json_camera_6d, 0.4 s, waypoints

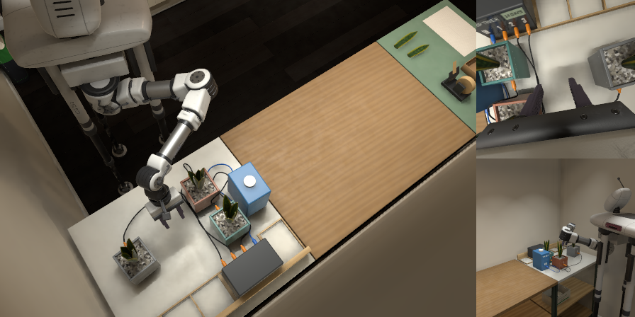R -219 209 1315, 20 66 72, -81 53 -26, 50. Base. Camera 1465, 4 -42 -91
{"arm": {"position": [-0.219, 0.209, 1.315], "rotation": [0.552, 0.532, -0.642, -0.810, 0.525, -0.261], "gripper": 0.050}, "base": [0.000, 0.000, 0.000]}

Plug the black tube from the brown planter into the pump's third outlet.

{"arm": {"position": [-0.223, 0.206, 1.314], "rotation": [0.557, 0.535, -0.635, -0.809, 0.521, -0.271], "gripper": 0.050}, "base": [0.000, 0.000, 0.000]}
